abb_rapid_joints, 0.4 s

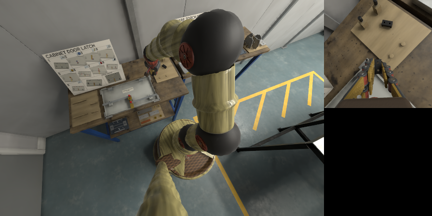R joints 0 -7 38 103 -17 27 64, 578 -33 96, 34 -13 -93, -74 -65 -18, 19. Torso joints 148. Base. Camera 28 166 755, 35 -18 -92, -44 -90 0
MoveAbsJ [-0.2,-7.0,37.8,103.0,-17.0,26.8,64.4], vmax, fine, tool0;
g_MoveTo 18.8;
Set_torso [148.0];
Set_base [0.0,0.0,0.0];

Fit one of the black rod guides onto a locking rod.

MoveAbsJ [-9.9,-10.5,37.5,108.5,-1.3,19.9,46.6], vmax, fine, tool0;
g_MoveTo 9.5;
Set_base [0.0,-0.2,0.0];
